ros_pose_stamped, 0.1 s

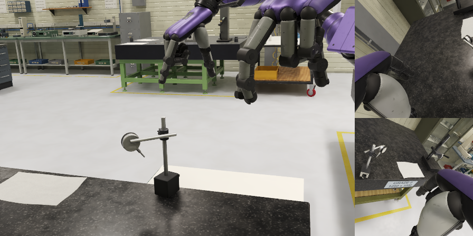R 568 -674 280, 0 0 -100, 100 -1 0, 122, tips 26 -19 216, 27 182 217, 11 76 132, -17 70 118, -38 67 109. L 659 -75 358, 0 0 -100, -100 0 0, 168, tips 26 19 216, 41 -182 218, 11 -183 219, -17 -70 116, -38 -68 105. Camera 1191 498 518, -42 -86 -29, -89 45 -4
right_pose: {position: {x: 0.5676, y: -0.6735, z: 0.2804}, orientation: {x: -0.709, y: -0.705, z: -0.001, w: 0.002}}
right_gripper: {position: 0.1216}
right_thumb: {thumb_x: 0.0264, thumb_y: -0.0189, thumb_z: 0.2161}
right_index: {index_x: 0.0266, index_y: 0.1823, index_z: 0.2173}
right_middle: {middle_x: 0.0110, middle_y: 0.0756, middle_z: 0.1322}
right_ring: {ring_x: -0.0171, ring_y: 0.0698, ring_z: 0.1177}
right_little: {little_x: -0.0376, little_y: 0.0667, little_z: 0.1088}
left_pose: {position: {x: 0.6593, y: -0.0750, z: 0.3583}, orientation: {x: -0.707, y: 0.707, z: 0.000, w: 0.000}}
left_gripper: {position: 0.1680}
left_thumb: {thumb_x: 0.0263, thumb_y: 0.0188, thumb_z: 0.2161}
left_index: {index_x: 0.0411, index_y: -0.1822, index_z: 0.2184}
left_middle: {middle_x: 0.0108, middle_y: -0.1829, middle_z: 0.2193}
left_ring: {ring_x: -0.0175, ring_y: -0.0698, ring_z: 0.1161}
left_little: {little_x: -0.0377, little_y: -0.0679, little_z: 0.1050}

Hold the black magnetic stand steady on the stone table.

right_pose: {position: {x: 0.5692, y: -0.6726, z: 0.2804}, orientation: {x: -0.708, y: -0.706, z: -0.001, w: 0.001}}
right_gripper: {position: 0.1202}
right_thumb: {thumb_x: 0.0264, thumb_y: -0.0169, thumb_z: 0.2171}
right_index: {index_x: 0.0266, index_y: 0.1803, index_z: 0.2183}
right_middle: {middle_x: 0.0106, middle_y: 0.0762, middle_z: 0.1301}
right_ring: {ring_x: -0.0174, ring_y: 0.0708, ring_z: 0.1152}
right_little: {little_x: -0.0367, little_y: 0.0685, little_z: 0.1047}
left_pose: {position: {x: 0.6588, y: -0.0753, z: 0.3572}, orientation: {x: -0.707, y: 0.707, z: 0.000, w: 0.000}}
left_thumb: {thumb_x: 0.0262, thumb_y: 0.0185, thumb_z: 0.2162}
left_index: {index_x: 0.0411, index_y: -0.1812, index_z: 0.2194}
left_middle: {middle_x: 0.0101, middle_y: -0.1829, middle_z: 0.2192}
left_ring: {ring_x: -0.0176, ring_y: -0.0699, ring_z: 0.1161}
left_little: {little_x: -0.0373, little_y: -0.0679, little_z: 0.1047}
